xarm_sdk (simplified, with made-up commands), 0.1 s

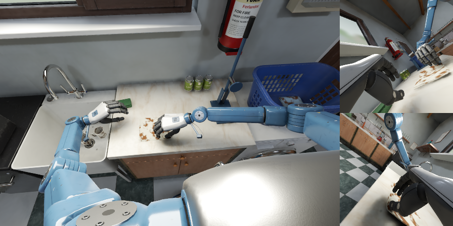R 541 188 939, 0 38 -92, 0 92 38, 30, tips 21 41 176, 30 92 178, 6 92 178, -18 93 172, -39 95 155. L 688 434 977, 28 -77 -58, -20 54 -82, 44, tips 21 -34 177, 30 -99 178, 6 -99 178, -18 -100 173, -39 -103 155. Camera 122 185 1791, 56 -5 -82, -9 -100 0
right.set_servo_cartesian([541.3, 187.8, 938.7, 157.5, 0.3, -180.0])
right.set_gripper_position(186)
right.move_thumb(21.0, 41.1, 176.4)
right.move_index(30.1, 92.2, 177.8)
right.move_middle(5.6, 92.3, 178.2)
right.move_ring(-17.9, 92.9, 172.5)
right.move_little(-39.1, 95.3, 155.3)
left.set_servo_cartesian([688.3, 433.7, 976.9, -125.2, -0.1, -160.2])
left.set_gripper_position(275)
left.move_thumb(21.2, -33.8, 176.6)
left.move_index(29.9, -99.3, 177.9)
left.move_middle(5.6, -99.2, 178.0)
left.move_ring(-17.7, -100.2, 172.8)
left.move_little(-39.3, -102.7, 155.1)

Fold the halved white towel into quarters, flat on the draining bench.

right.set_servo_cartesian([541.6, 187.6, 937.8, 157.5, 0.3, -180.0])
right.set_gripper_position(187)
right.move_thumb(21.1, 40.9, 176.4)
left.set_servo_cartesian([688.1, 433.8, 976.9, -125.2, -0.1, -160.2])
left.set_gripper_position(276)
left.move_thumb(21.3, -33.6, 176.6)
left.move_middle(5.7, -99.6, 178.0)
left.move_little(-39.3, -103.2, 155.1)
